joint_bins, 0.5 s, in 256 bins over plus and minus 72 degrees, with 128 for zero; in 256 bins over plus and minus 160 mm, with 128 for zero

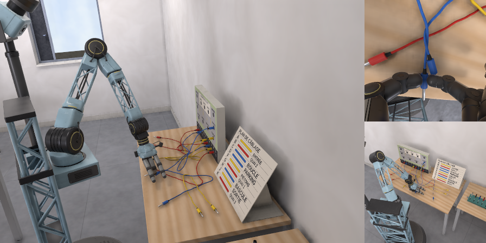R joints -43 40 -56 145 80 19 14, 451 -109 31, 8 -23 -97, -12 -97 22, 6, tips 0 -17 158, 30 113 166, 0 13 160, -30 114 166. Torso joints 471. Base. Camera -82 -1439 888, 45 81 -37, 86 -51 -7

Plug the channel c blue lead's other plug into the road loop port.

122 125 121 130 119 129 135 0 128 130 127 128 124 130 128 125 126 128 124 130 128 128 128 128
